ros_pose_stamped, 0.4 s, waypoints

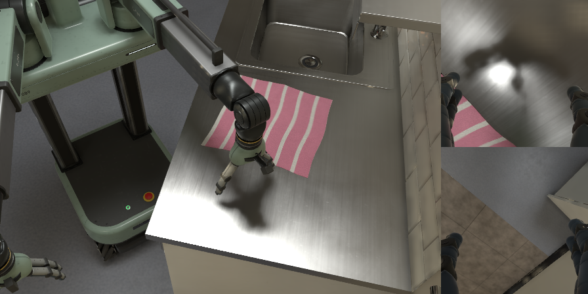R 644 -387 895, 0 0 -100, 0 100 0, 126, tips 0 -75 146, 12 74 147, -12 74 147. L 683 170 953, 0 0 -100, 0 -100 0, 126, tips 0 75 145, 12 -74 147, -12 -74 147. Camera 1126 -200 1836, -50 33 -80, 54 84 2
right_pose: {position: {x: 0.6440, y: -0.3870, z: 0.8955}, orientation: {x: 0.000, y: -1.000, z: 0.000, w: 0.000}}
right_gripper: {position: 0.1261}
right_thumb: {thumb_x: 0.0000, thumb_y: -0.0749, thumb_z: 0.1456}
right_index: {index_x: 0.0115, index_y: 0.0736, index_z: 0.1468}
right_middle: {middle_x: -0.0115, middle_y: 0.0736, middle_z: 0.1468}
left_pose: {position: {x: 0.6828, y: 0.1698, z: 0.9529}, orientation: {x: -1.000, y: 0.000, z: 0.000, w: 0.000}}
left_gripper: {position: 0.1261}
left_thumb: {thumb_x: 0.0000, thumb_y: 0.0752, thumb_z: 0.1454}
left_index: {index_x: 0.0115, index_y: -0.0741, index_z: 0.1465}
left_middle: {middle_x: -0.0115, middle_y: -0.0741, middle_z: 0.1465}

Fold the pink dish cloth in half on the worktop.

right_pose: {position: {x: 0.6430, y: -0.3676, z: 0.9014}, orientation: {x: -0.013, y: -1.000, z: 0.000, w: 0.000}}
right_gripper: {position: 0.1078}
right_thumb: {thumb_x: 0.0000, thumb_y: -0.0629, thumb_z: 0.1456}
right_index: {index_x: 0.0115, index_y: 0.0616, index_z: 0.1468}
right_middle: {middle_x: -0.0115, middle_y: 0.0616, middle_z: 0.1468}
left_pose: {position: {x: 0.6761, y: 0.1788, z: 0.9609}, orientation: {x: -1.000, y: 0.013, z: 0.000, w: 0.001}}
left_gripper: {position: 0.1084}
left_thumb: {thumb_x: 0.0000, thumb_y: 0.0632, thumb_z: 0.1454}
left_index: {index_x: 0.0115, index_y: -0.0621, index_z: 0.1465}
left_middle: {middle_x: -0.0115, middle_y: -0.0621, middle_z: 0.1465}
